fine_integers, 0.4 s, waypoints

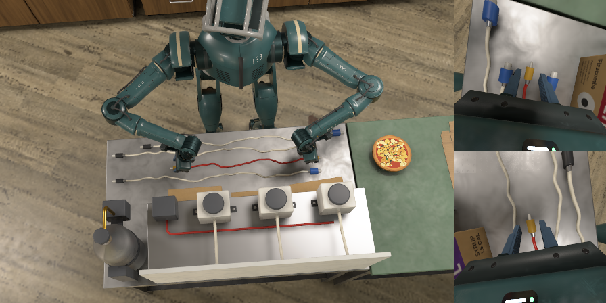R 391 -283 47, -1 -37 -93, -100 3 0, 37. L 408 269 47, 1 37 -93, 100 -2 0, 37. Base. Camera 1005 -98 1804, -35 1 -94, 10 100 -2
39109,-28346,4723,19812,-20347,3798,3743,40828,26854,4736,-20332,-19914,-3913,3653,0,0,0

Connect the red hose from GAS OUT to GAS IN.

39226,-28380,1192,19823,-20369,3793,3743,40863,27064,1454,-20431,-19860,-3939,3653,-16,-22,1
